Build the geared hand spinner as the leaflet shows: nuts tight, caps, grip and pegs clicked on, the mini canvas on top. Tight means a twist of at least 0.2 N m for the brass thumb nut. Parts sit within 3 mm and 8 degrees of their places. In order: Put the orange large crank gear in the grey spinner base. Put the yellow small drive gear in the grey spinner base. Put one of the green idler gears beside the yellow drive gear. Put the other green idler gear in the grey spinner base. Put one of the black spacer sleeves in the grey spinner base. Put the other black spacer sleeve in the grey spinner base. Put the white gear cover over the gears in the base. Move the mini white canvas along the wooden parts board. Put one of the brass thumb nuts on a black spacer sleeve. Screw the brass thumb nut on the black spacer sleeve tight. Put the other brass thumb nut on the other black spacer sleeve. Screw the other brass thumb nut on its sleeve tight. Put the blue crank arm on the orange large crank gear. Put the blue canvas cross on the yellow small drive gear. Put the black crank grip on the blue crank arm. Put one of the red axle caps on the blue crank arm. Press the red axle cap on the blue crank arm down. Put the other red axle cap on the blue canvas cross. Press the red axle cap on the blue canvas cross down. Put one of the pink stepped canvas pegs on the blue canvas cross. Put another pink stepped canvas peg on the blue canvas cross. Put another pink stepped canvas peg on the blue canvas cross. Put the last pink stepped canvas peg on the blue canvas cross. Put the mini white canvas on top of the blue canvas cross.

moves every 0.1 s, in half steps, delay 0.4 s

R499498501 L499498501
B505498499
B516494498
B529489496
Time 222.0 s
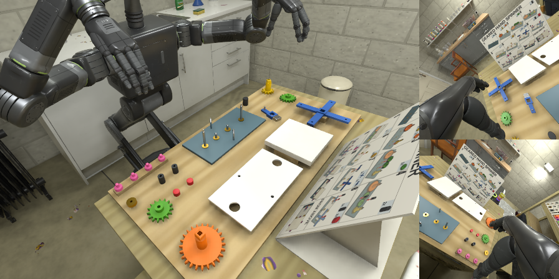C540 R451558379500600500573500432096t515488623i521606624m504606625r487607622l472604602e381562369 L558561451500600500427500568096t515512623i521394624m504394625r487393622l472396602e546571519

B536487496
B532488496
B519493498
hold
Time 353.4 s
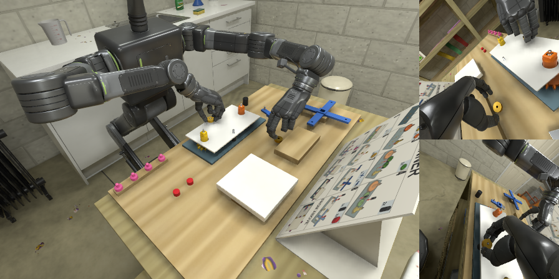C540 R493615416500600500595500530017t516531624i523562625m505563625r490541557l478541552e410554358 L548616395500600500578500562046t515484624i523423625m507422625r491460566l479461559e545576479

R501500499499542499500t503528489m498484493
R501500499500542500500t505528489i498490496
R500500497500542500500e531486514
R500500497499542501500
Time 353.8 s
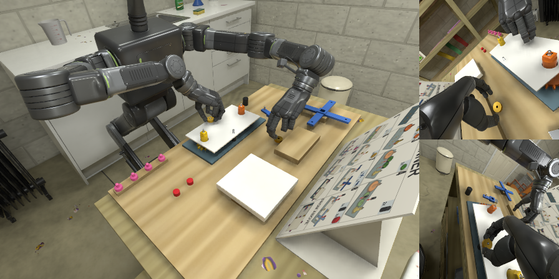C540 R493615416500600500600500505017t512531623i524561624m508564625r490542556l478542551e413553359 L548616395500600500578500562046t515484624i523423625m507422625r491460566l479461559e545576479

R500500497499542501500
R500500497499544501500t507529488
R499500496500544500500
R499500496500542500500
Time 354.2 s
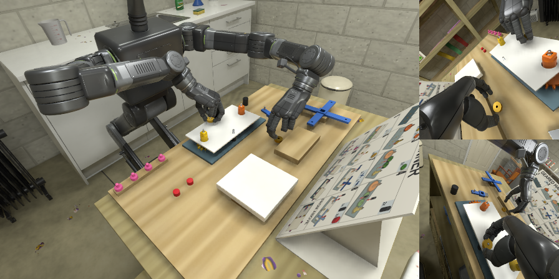C540 R493615416500600501598500478017t512530623i524560624m507564625r490543556l478542551e418551361 L548616395500600500578500562046t515484624i523423625m507422625r491460566l479461559e545576479

R497500497499542501500t508530488
R497500497499534501500
R497500497499524501500
R496500496500518500500t509530488m498483492
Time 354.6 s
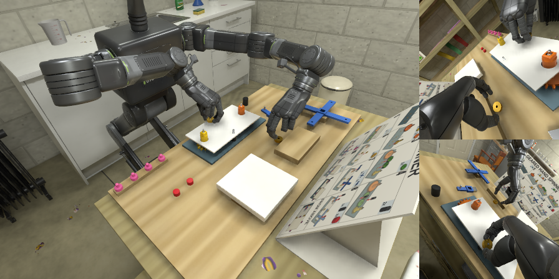C540 R493615416500600501589500453017t512530623i524560624m507564625r490543556l478542551e425549364 L548616395500600500578500562046t515484624i523423625m507422625r491460566l479461559e544576479

R496500496499516501500
R496500496499516501500
R497500497499516501500t508531487i497490496
R497500497500514500500
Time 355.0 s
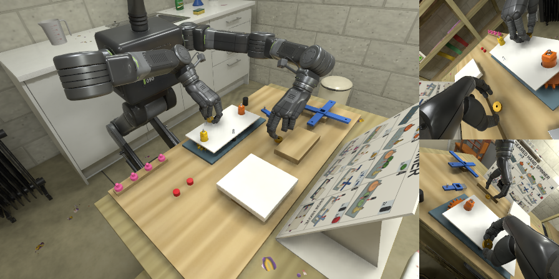C540 R493615416500600500579500439017t512530624i524560624m506564625r490543556l478542551e430548367 L548616395500600500578500562046t515484624i523423625m507422625r491460566l479461559e545576479

R497500497500514500500
R497500497500516500500t509531487i497488496
R497500497500516500500t510532486
R497500497499516501500
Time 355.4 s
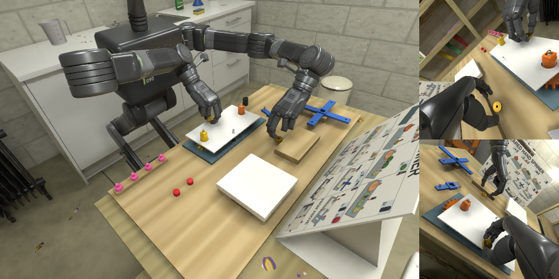C540 R493615416500600500573500432016t512531623i524561624m504563624r490543556l478542551e433548368 L548616395500600500578500562046t515484624i523423625m507422625r491460566l479461559e545576479

R497500497499518501500
R497498500500498500500
hold
hold
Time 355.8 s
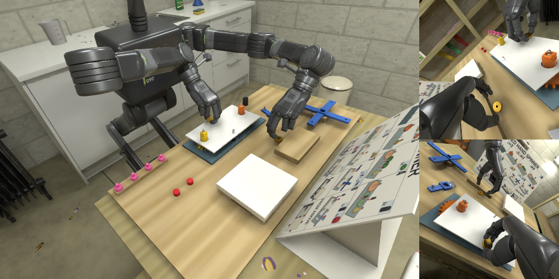C540 R493615416500600500567500426016t512531623i524561624m504563624r490543556l478542551e435547370 L548616395500600500578500562046t515484624i523423625m507422625r491460566l479461559e545576479

hold
hold
R497500500500510500500t510531487i498487495
R497500500500518500500
